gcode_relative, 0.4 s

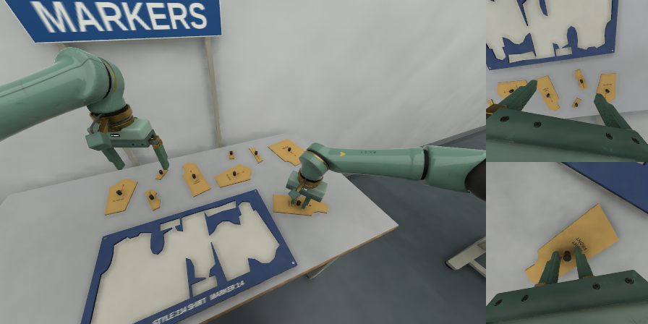R 499 -198 19, 0 0 -100, 51 86 0, 28. L 477 268 227, 0 0 -100, 0 100 0, 110. Base. Camera 172 1 523, 73 1 -68, 1 -100 0

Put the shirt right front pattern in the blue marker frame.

T1 G91 G1 X0.8 Y0.9 Z1.0 A0.0 B0.0 C0.0 S0.0
